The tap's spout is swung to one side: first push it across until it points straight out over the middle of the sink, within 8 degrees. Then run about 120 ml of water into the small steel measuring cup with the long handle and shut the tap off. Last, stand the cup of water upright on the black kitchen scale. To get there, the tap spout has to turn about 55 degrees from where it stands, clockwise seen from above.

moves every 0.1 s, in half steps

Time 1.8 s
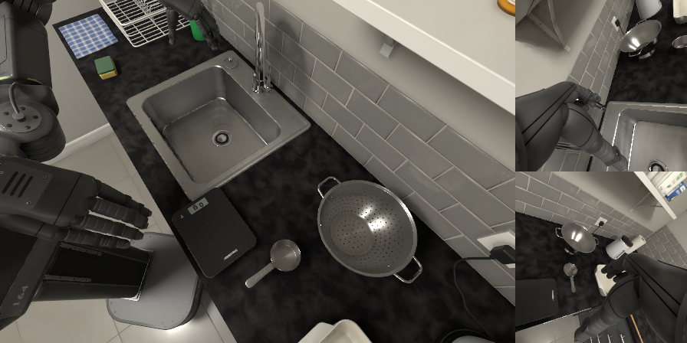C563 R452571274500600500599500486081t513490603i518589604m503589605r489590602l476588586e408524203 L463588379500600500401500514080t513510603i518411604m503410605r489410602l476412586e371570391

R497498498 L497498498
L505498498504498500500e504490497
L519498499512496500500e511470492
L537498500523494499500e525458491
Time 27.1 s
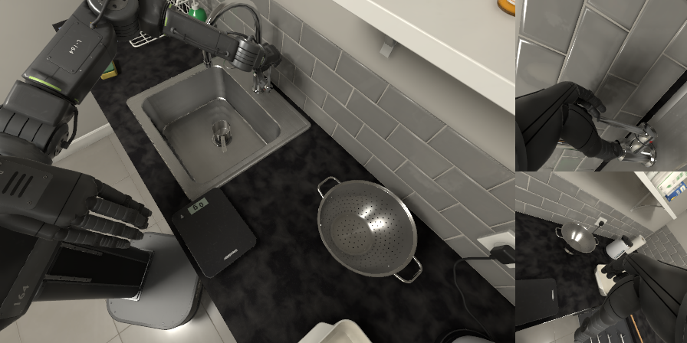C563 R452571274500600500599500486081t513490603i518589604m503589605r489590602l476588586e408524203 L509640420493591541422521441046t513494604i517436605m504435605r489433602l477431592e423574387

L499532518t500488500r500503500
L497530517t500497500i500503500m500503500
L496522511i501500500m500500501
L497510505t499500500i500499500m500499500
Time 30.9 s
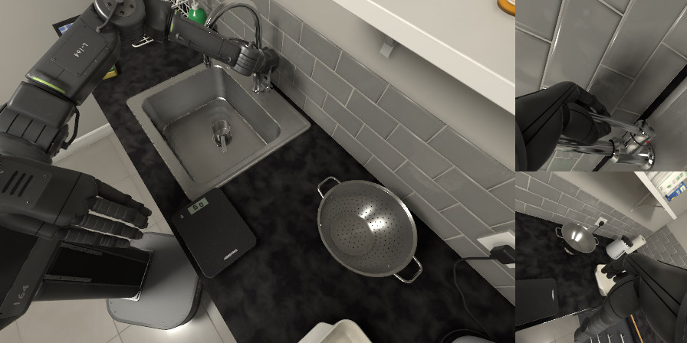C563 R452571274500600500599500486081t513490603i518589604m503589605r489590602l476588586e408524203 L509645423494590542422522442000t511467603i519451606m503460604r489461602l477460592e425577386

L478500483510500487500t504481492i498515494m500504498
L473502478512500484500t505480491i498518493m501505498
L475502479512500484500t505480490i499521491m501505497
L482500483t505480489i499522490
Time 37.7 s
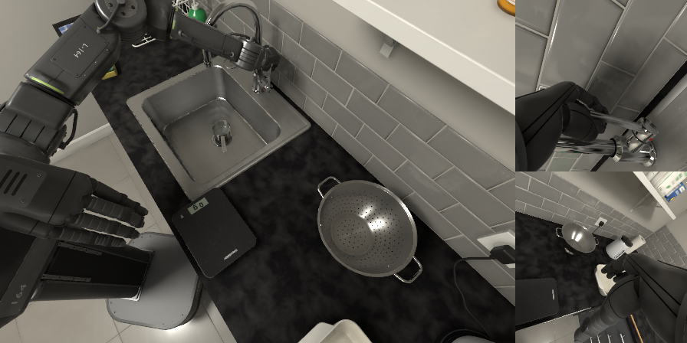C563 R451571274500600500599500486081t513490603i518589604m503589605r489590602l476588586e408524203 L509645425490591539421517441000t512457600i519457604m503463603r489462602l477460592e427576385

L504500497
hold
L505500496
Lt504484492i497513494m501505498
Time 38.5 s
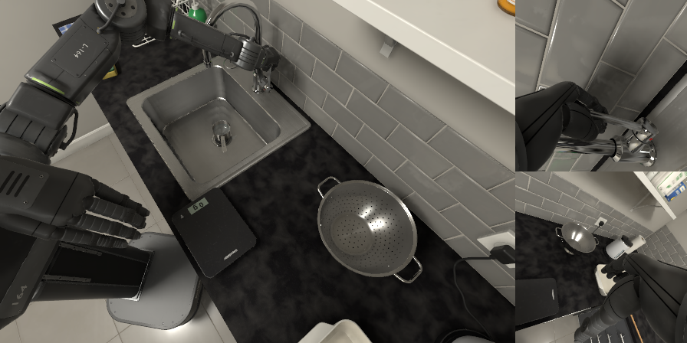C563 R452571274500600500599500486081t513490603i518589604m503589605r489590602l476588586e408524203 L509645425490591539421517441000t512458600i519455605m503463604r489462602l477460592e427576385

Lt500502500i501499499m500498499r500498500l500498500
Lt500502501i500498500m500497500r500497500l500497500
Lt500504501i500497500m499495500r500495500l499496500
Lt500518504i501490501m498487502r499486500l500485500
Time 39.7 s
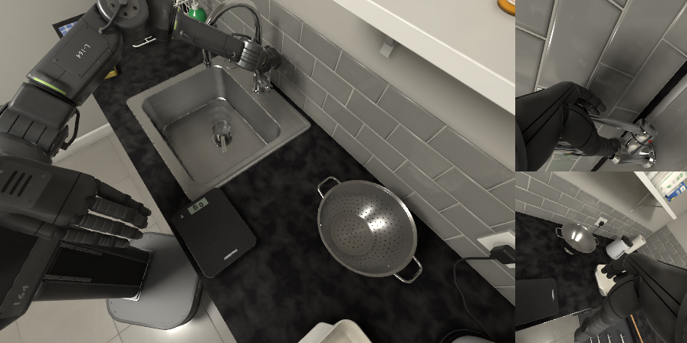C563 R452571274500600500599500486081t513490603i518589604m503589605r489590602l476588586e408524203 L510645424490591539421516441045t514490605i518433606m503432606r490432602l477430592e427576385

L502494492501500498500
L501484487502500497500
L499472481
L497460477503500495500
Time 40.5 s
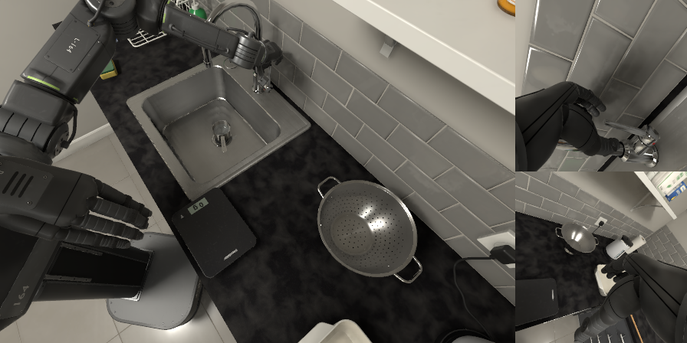C563 R452571274500600500599500486081t513490603i518589604m503589605r489590602l476588586e408524203 L509635417493591542422521442044t513489604i518433606m503432606r490432602l477430592e423573386

L475466467
L479480477
L487488486
hold
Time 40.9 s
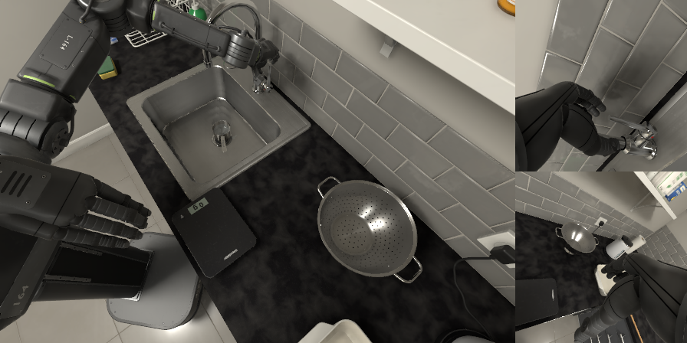C563 R452571274500600500599500486081t513490603i518589604m503589605r489590602l476588586e408524203 L506631413494591542422522442044t513489604i518433606m503432606r490432602l477430592e418573388

L497498496
hold
Li500499500m500499500r500499500
L488496484t500506500i500493500m500494500r500494500l501496500
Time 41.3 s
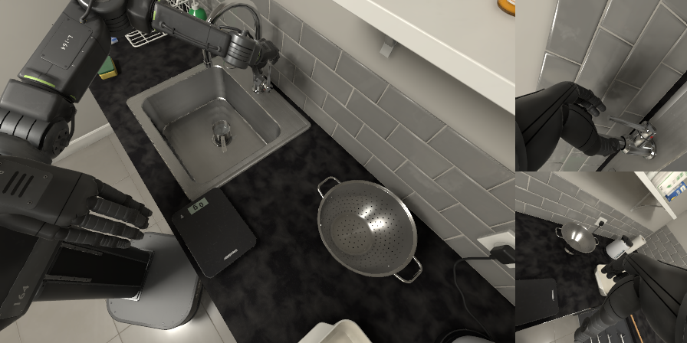C563 R452571274500600500599500486081t513490603i518589604m503589605r489590602l476588586e408524203 L506631413493591542422521442044t513489604i518433606m503432606r490431602l477430592e418573388

L478496462500502500500t500512500i500487500m500488500r500488500l501492499
L458498428497504501500t500517500i500483500m500484500r500484500l500489497e470506513
L441500396496508500500t500518498i500483498m500482499r500483499l499487494e468478505
L425520385492514502500t500517495i500484494m500483496r500484496l499483490e468454496
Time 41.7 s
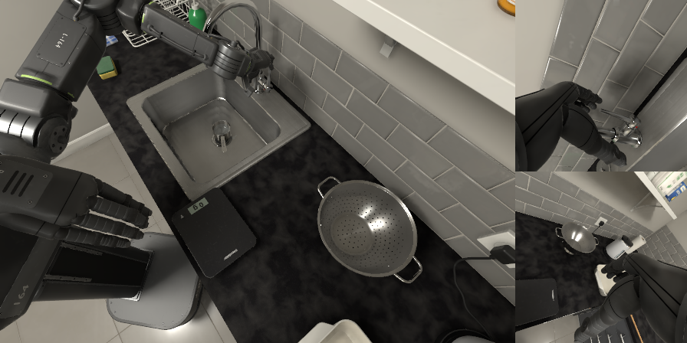C563 R452571274500600500599500486081t513490603i518589604m503589605r489590602l476588586e408523203 L499632400495591541420521444080t513508604i518412605m503413605r489413602l477417588e414573390

L412546391491522504500t500512495i500489495m500487496r500487496e463454496
L405580412487528507500i500492495l499491494e456480505
L405604433482534508500l499494496
L407620448479538509500i500495497m500499499l499497498
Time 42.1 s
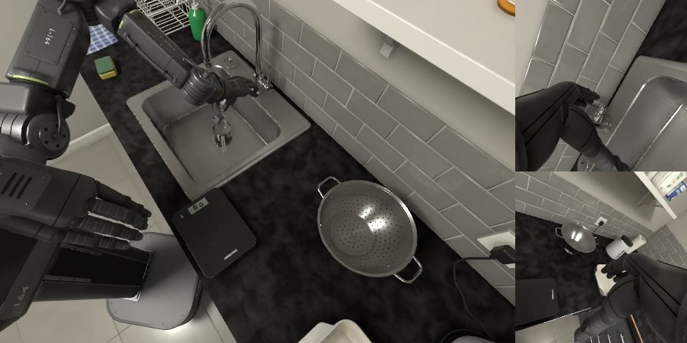C563 R452571274500600500599500486081t513490603i518589604m503589605r489590602l476588586e408524203 L484646385499594535411515458080t513517600i518406602m503403602r489403599l476406581e407568390

L409624458479538509500l500499499
L414618473480540507500
L423608491480540507500
L433596518480542507500
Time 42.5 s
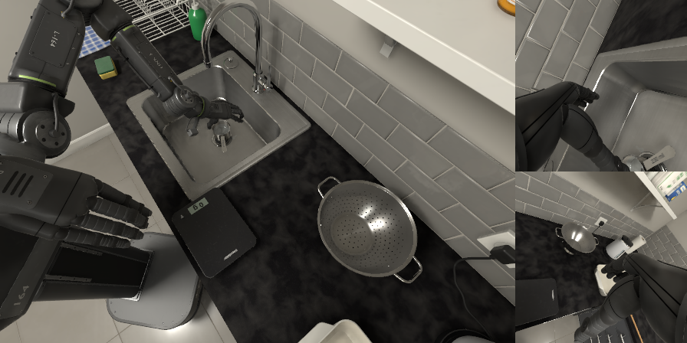C563 R452571274500600500599500486081t513490603i518589604m503589605r489590602l476588586e408524203 L470666381503597523402508480080t513518599i518405602m503403601r489403598l477407582e402569392

L443586541480540507500
L451574562480540507500
L459564573483538506500l499498498
L465554575484534507500
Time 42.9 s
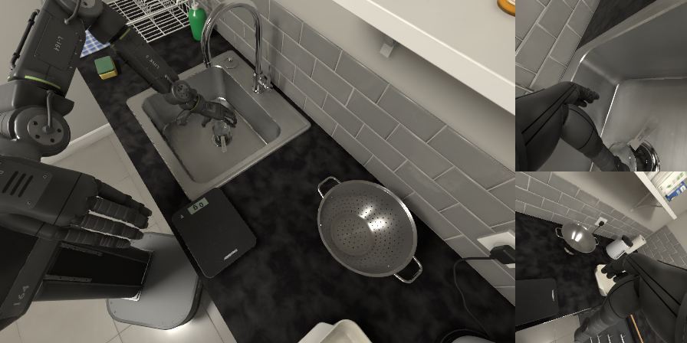C563 R452571274500600500599500486081t513490603i518589604m503589605r489590602l476588586e408524203 L463680392504599511400503503080t513518599i518405602m503403601r489403598l477407582e397574394

L469546568487528507500
L472540558490524506500l500498499
L476536551491522504500
L482534545491522504500
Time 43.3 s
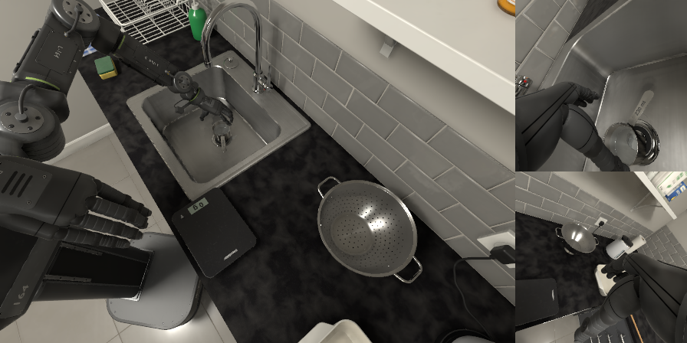C563 R452571274500600500599500486081t513490603i518589604m503589605r489590602l476588586e408524203 L458687402501600504402500518080t513518599i518405602m503403601r489403598l476406581e387587396

L485530540492520502500
L491518529495514502500
L494508515
hold
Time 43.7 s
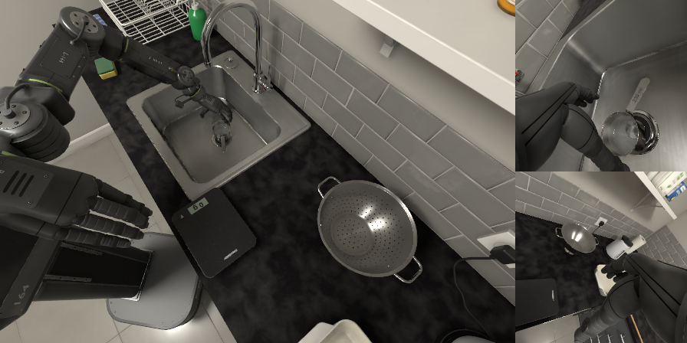C563 R452571274500600500599500486081t513490603i518589604m503589605r489590602l476588586e408524203 L457691407500600500403500526080t513518599i518405602m503403601r489403598l476406581e386594396

hold
hold
L502514501
L503532502498500499500e528520499
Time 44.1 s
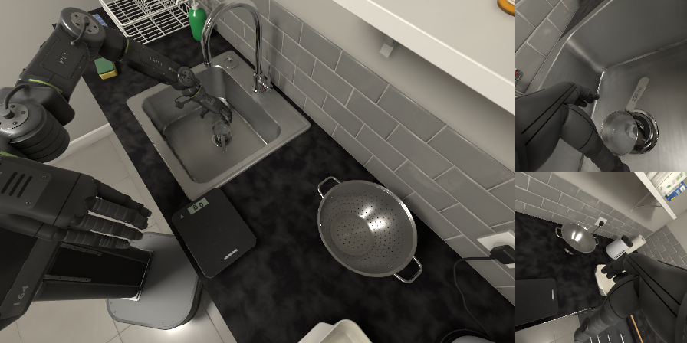C563 R452571274500600500599500486081t513490603i518589604m503589605r489590602l476588586e408524203 L457691407500600501403500526080t513518599i518405602m503403601r489403598l476406581e387595396

L508550502e547526499
L507558504e568518497
L505558503e586510493
L501554503
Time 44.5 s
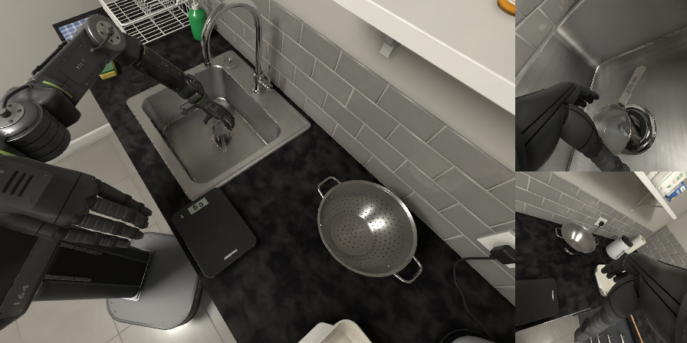C563 R452571274500600500599500486081t513490603i518589604m503589605r489590602l476588586e408524203 L458701408500600499404501526080t513518599i518405602m503403601r489403598l476406581e397598396

L501548503
L500540500503500499500
L498526499
hold
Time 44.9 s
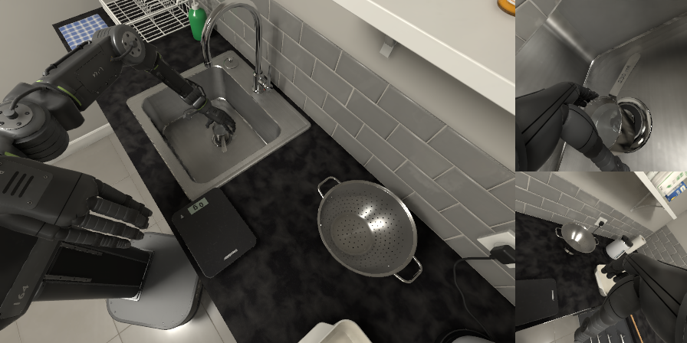C563 R452571274500600500599500486081t513490603i518589604m503589605r489590602l476588586e408524203 L459709408501600500404501527080t513518599i518405602m503403601r489403598l476406581e409601393

Li500496497
L498498499i500496497
Li500496496
Lt500497502i500504502m500503502r500505502l500502502
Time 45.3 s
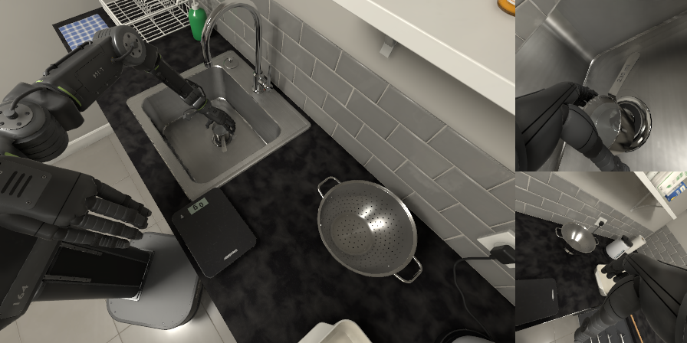C563 R452571274500600500599500486081t513490603i518589604m503589605r489590602l476588586e408524203 L459709408501600500404501526080t513518599i518403601m503403601r489403598l476406581e410601393

Lt500495503i500507503m500505503r500507503l500504503
Lt500494503i500504502m500505503
Lt500492503m500505503r500505502l500507504
Lt500493502i500499499m500505501r500504501l500506504
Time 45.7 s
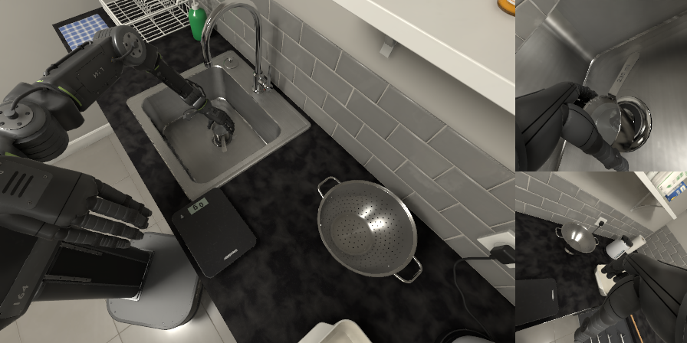C563 R452571274500600500599500486081t513490603i518589604m503589605r489590602l476588586e408524203 L459709408501600500404501526080t513511603i518407602m503409605r489410602l477413586e410601393

Lm500506501r500504501
Lm500505500r500506500l500505502
Lt500501500m500506500r500505500l500504502
Lt500501500m500505500r500505500l500502501
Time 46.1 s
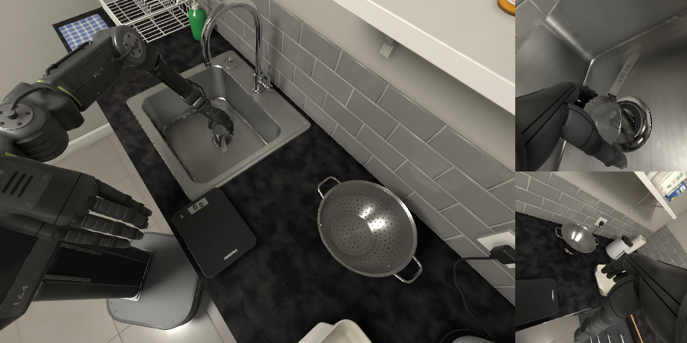C563 R452571274500600500599500486081t513490603i518589604m503589605r489590602l476588586e408524203 L459709408501600500404501526080t512508604i518407602m503415605r490417602l477419589e410601393

Lt500496500m500499500r500505500l500498499
Lt500493501m500498500r500505500l500502501
Lt500494502i500502501m500503501r500498500l500498499
Lt500487502i500506502m500506500
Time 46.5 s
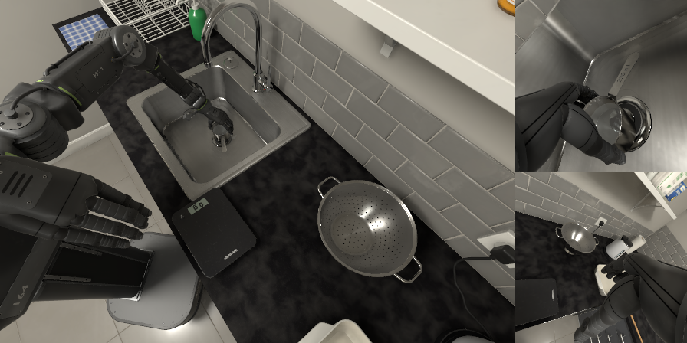C563 R452571274500600500599500486081t513490603i518589604m503589605r489590602l476588586e408524203 L459709408501600500404501526080t513504605i518408602m503415605r489418602l477419589e410601393

Lt500479502i500510503m500508500
Lt500478502i500509503m500508500r500501500
Lt500482501i500507502m500511500r500503500
Li499507502m501512500r500504501
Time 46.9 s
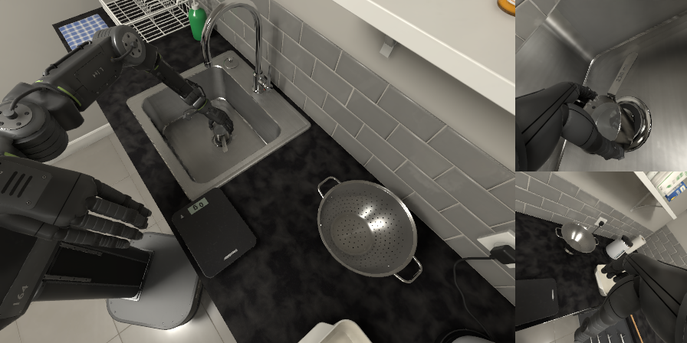C563 R452571274500600500599500486081t513490603i518589604m503589605r489590602l476588586e408524203 L459709408501600500404500526073t513499606i518412604m503414605r489417602l477417589e410601393

hold
hold
hold
hold
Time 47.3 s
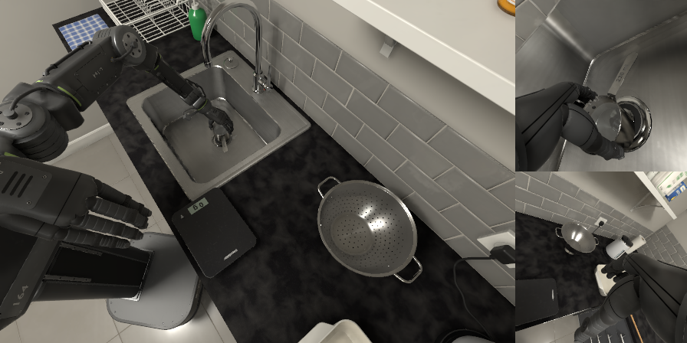C563 R452571274500600500599500486081t513490603i518589604m503589605r489590602l476588586e408524203 L459709408501600500404501526073t513499606i518412604m503415605r489418603l477417589e410601393

hold
L497478489
L496456479499502502500
Re500500504 L496430470e412464517
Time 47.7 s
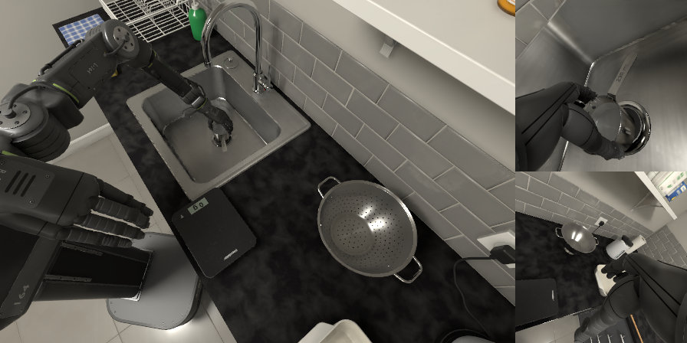C563 R453571274499600500599501486081t513490603i518589604m503589605r489590602l476588586e408524203 L459707407500600500404500527073t513499606i518412604m503415605r489418603l477417588e405599395

L496414466500504500500t498484501r501502500e417456513
Re503494504 L497400460501506498500e433442506
Re503498504 L501396450501510498500e449432501
L499396436501514498500e465424497
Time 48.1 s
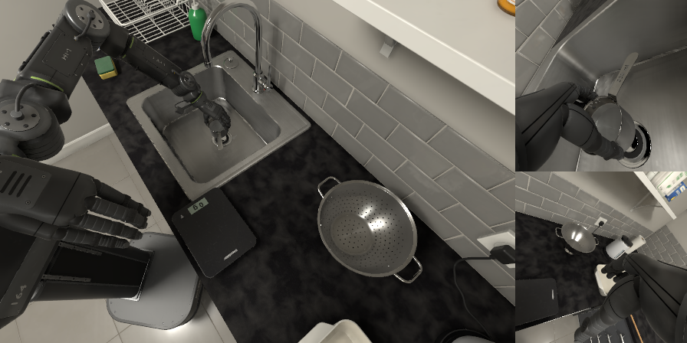C563 R452571274500600500599500486081t513490603i518589604m503589605r489590602l476588586e408523203 L458689399500600501405500531073t513499606i518412604m503415605r489418602l477417588e392590396

L501396425500518500500
L499396415498522499500
L498396409498522499500
L498400405498522499500
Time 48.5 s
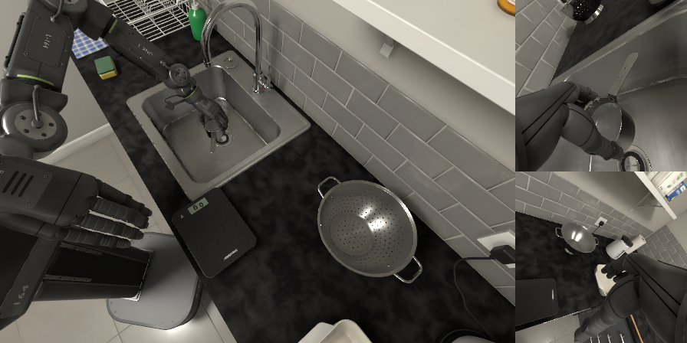C563 R452571274500600500599500486081t513490603i518589604m503589605r489590602l476588586e408524203 L458671385501600501409500542073t512499606i518413604m503415605r489418602l477417588e388575394

L499404403497522501500
L501414395497524501500
L505424388497524501500
L507440380497524501500
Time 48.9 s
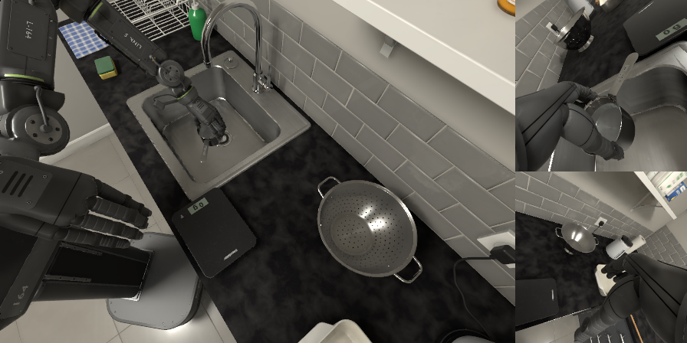C563 R452571274500600500599500486081t513490603i518589604m503589605r489590602l476588586e408524203 L459657367501600501416500554073t512499606i518413604m503415605r489418602l477417588e390560389

L509456372497522501500
L511472369497520501500
L513484365498520499500
L515490366498520499500
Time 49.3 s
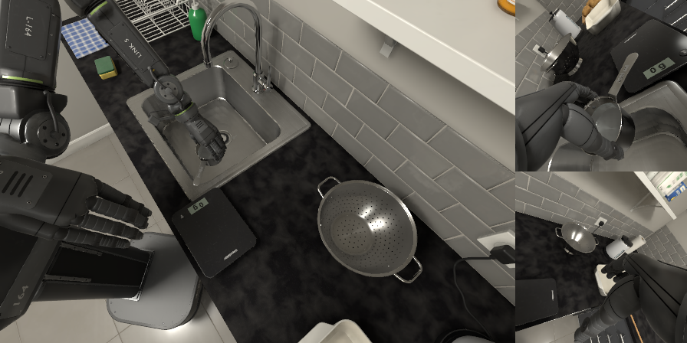C563 R452571274500600500599500486081t513490603i518589604m503589605r489590602l476588586e408524204 L462652344501600501424500565073t512499606i518413604m503415605r489418602l477417588e402551383

L513494365498520499500
L513494365497520501500
L513494365497518501500e610484431
L514494364498518499500e609486419
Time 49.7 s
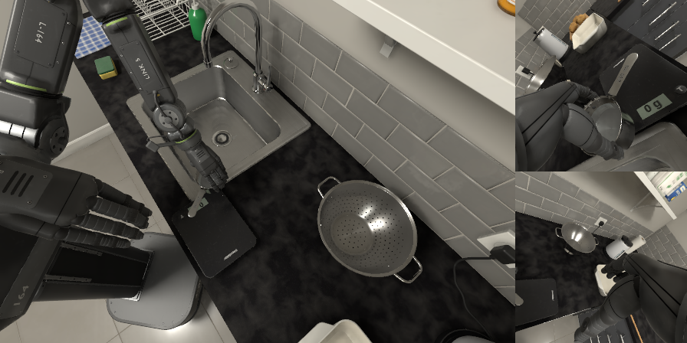C563 R452571274500600500599500486081t513490603i518589604m503589605r489590602l476588586e408524204 L464652324500600501431499572072t512499606i518413604m503415605r489417602l477417588e421547373

L516496365498518499500e603490411
L514496364498520499500e591500416
L515498371496518500500
L511512394497514498500e571530443
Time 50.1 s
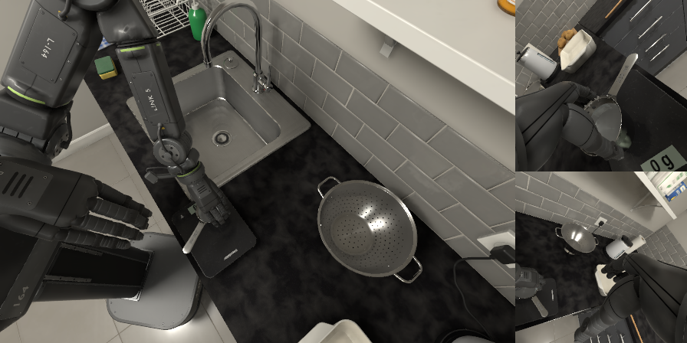C563 R452571274500600500599500486081t513490603i518589604m503589605r489590602l476588586e408523204 L467651298500600501441499581072t512499606i518413604m503415605r489417602l477417588e438545356

L507528422497510498500i499504501m501512501e561548468
L505540450e552562493
L504542472e540562506
L502530488e525546509
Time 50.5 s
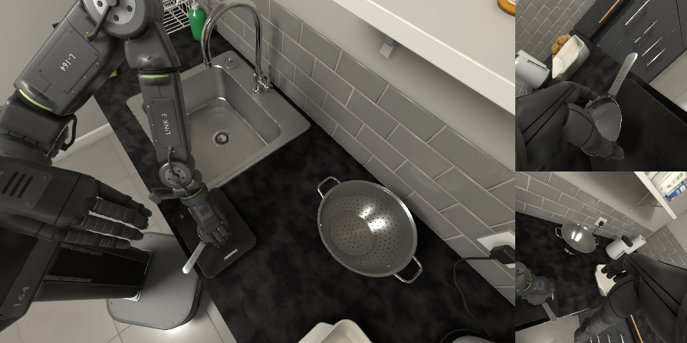C563 R452571274500600500599500486081t513490603i518589604m503589605r489590602l476588586e408523204 L468658289500600501444500583072t512499606i518413604m504415606r489417602l477417588e448553352

Le511524509
L498502499
hold
hold
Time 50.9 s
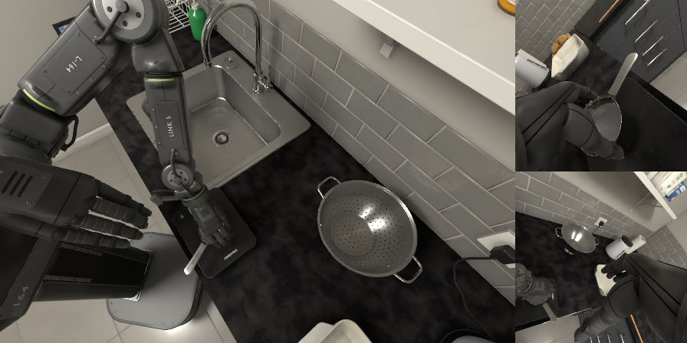C563 R452571274500600500599500486081t513490603i518589604m503589605r489590602l476588586e408523204 L468659289501600500443500582072t512499606i518413604m504415606r489417602l477417588e449556353

hold
hold
hold
L498500499
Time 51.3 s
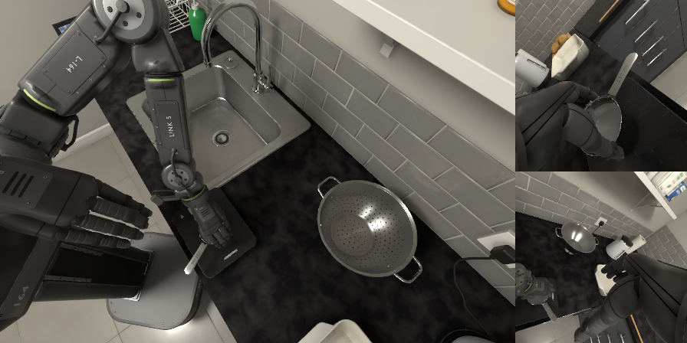C563 R452571274500600500599500486081t513490603i518589604m503589605r489590602l476588586e408523204 L469659289501600500443500582072t512499606i518413604m504415606r489417602l477417588e449556353

hold
hold
L498498499
hold
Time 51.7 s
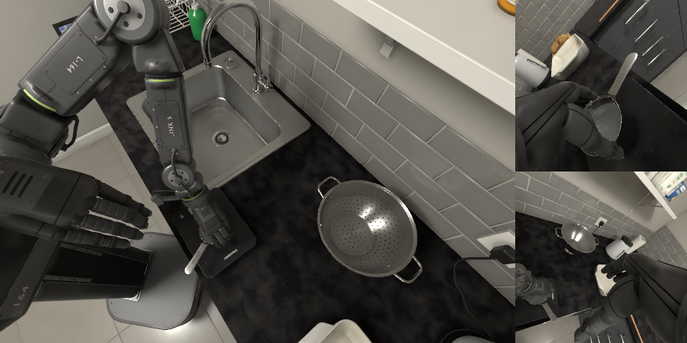C563 R452571274500600500599500486081t513490603i518589604m503589605r489590602l476588586e408523204 L469660289501600500443500582072t512499606i518413604m504415606r489417602l477417588e450556353

hold
L498500499
L498504499t500484501m500512500r501503500
L498508499e505516503
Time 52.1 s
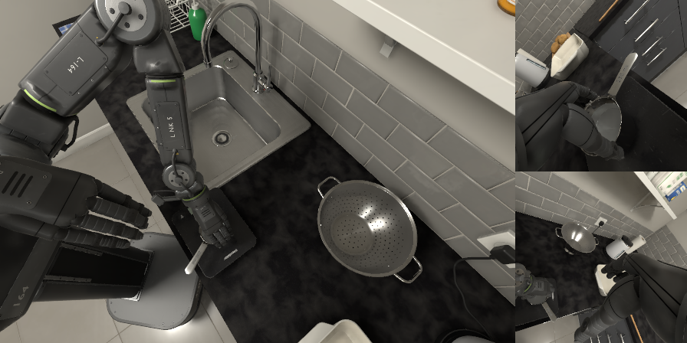C563 R452571274500600500599500486081t513490603i518589604m503589605r489590602l476588586e408523204 L469660289501600500443500582072t513499606i518413604m503415606r489417602l477417588e450557353

L498510499e506520510
L497510498e505522512
L497512498e506522510
L497512498e506522510
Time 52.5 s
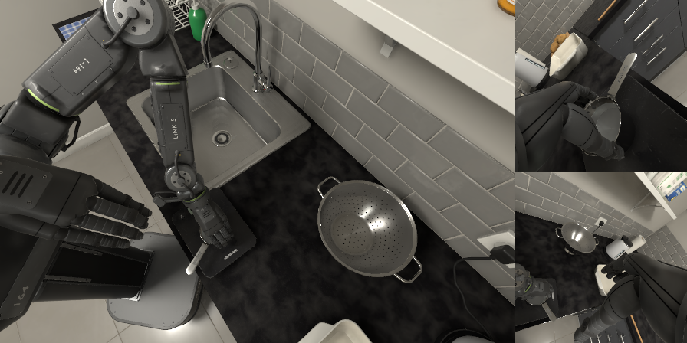C563 R452571274500600500599500486081t513490603i518589604m503589605r489590602l476588586e408523204 L469662289501600500443500582072t513499606i517413604m503415606r489418602l477417588e451560355

L498496499e500496496
L498496499e500494491
Le500494496
hold
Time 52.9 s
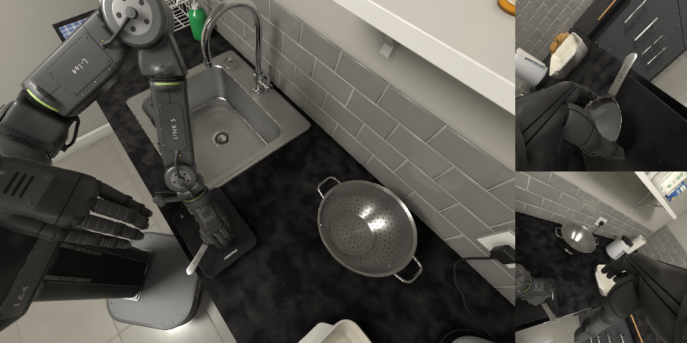C563 R453571274500600500599500486081t513490603i518589604m503589605r489590602l476588586e408523204 L469662289501600500443500582072t513499606i517413604m503415606r489418602l477417588e451559354

hold
hold
L497500498500500500500t499491501i500502501m501507501r500502500l499500500
Lt500499500i500501500m500501500r500501500l499500500
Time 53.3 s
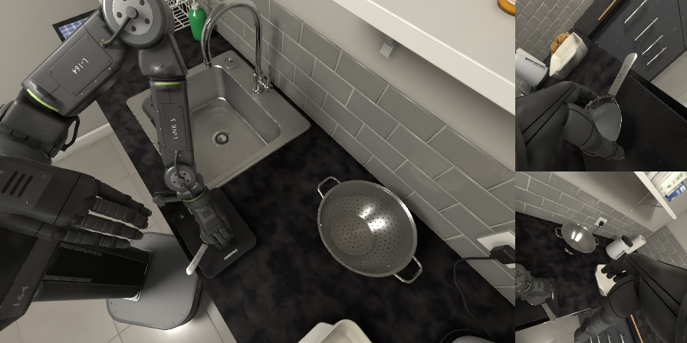C563 R452571274500600500599500486081t513490603i518589604m503589605r489590602l476588586e408523204 L469662289501600500443500582073t513499606i517412604m503415606r489417602l477417589e451559354

Lt500501500i500499500m500499500r500499500l500499500
L498498499t500501500i500499500m500498500r500498500l500497499
Lt500501500i500498500m500498500r500497500l500497498
Lt500501500i500498500m500497500r500497500l500497498
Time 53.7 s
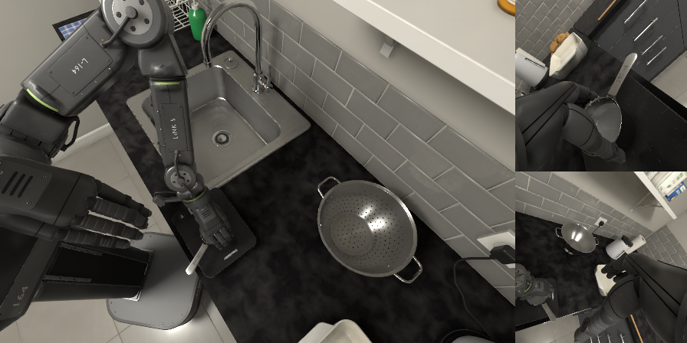C563 R452571274500600500599500486081t513490603i518589604m503589605r489590602l476588586e408523204 L469662289500600500443500582079t513503605i518409603m503412606r489415602l477417588e451559354

Lt500509497i500494497m500492497r500491498l500491495
Lt499518492i500490494m500489494r500487495l499487491
Lt500516493i500490494m500492496
Lt500509496i500491494l499493495
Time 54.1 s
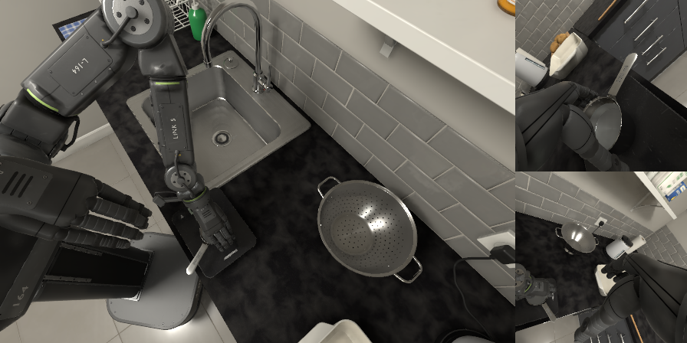C563 R452571274500600500599500486081t513490603i518589604m503589605r489590602l476588586e408523204 L469662289501600500443500582080t512518599i518402600m503402601r489403598l477407582e451559354

Li500497497l499497498
Lt502500500i500499499l499498498
Lt501500500
Lt499500500i500499499
